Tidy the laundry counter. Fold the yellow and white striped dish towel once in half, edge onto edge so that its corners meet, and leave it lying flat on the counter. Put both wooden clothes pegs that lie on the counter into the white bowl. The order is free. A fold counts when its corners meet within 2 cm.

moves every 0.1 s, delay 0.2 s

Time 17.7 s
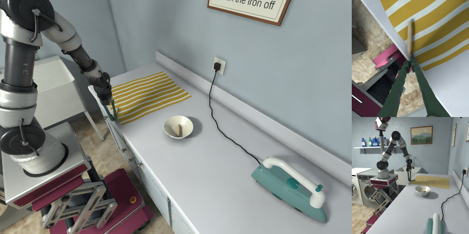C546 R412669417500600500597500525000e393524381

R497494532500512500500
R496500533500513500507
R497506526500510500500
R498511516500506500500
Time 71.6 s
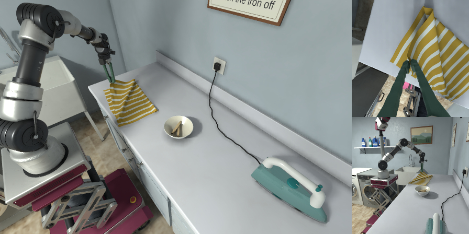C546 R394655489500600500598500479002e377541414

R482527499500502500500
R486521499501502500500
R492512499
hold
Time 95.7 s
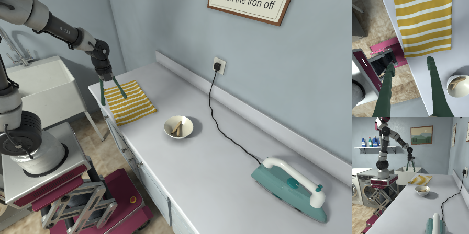C546 R423635415501600500586500551094e378513358

done
